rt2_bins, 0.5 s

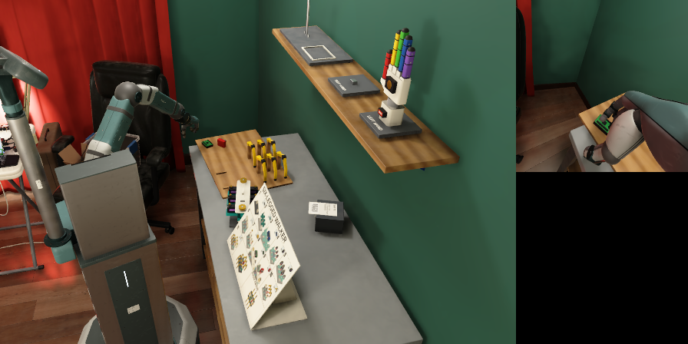R 484 -528 111, 26 7 -96, 29 -96 0, 34, tips 15 13 124, 15 81 126, 6 44 74. Base. Camera -1373 131 1258, 71 -40 -58, -49 -87 0

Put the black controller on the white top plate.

0 131 63 101 134 112 94 164 128 128 128 128 128 128 128 128 128 128 128 128
